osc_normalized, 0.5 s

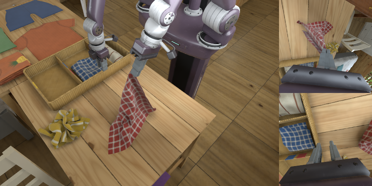R 408 -163 162, 0 0 -100, 0 100 0, 28. L 422 102 329, 42 -10 -90, 91 3 42, 2. Base. Camera 742 462 831, -42 -44 -79, -72 69 -1

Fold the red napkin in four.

[0.001, 0.000, 0.000, 0.000, 0.000, 0.000, 0.39, -0.002, -0.006, 0.006, 0.014, 0.000, -0.007, 0.95, 0.000, 0.000, 0.000]
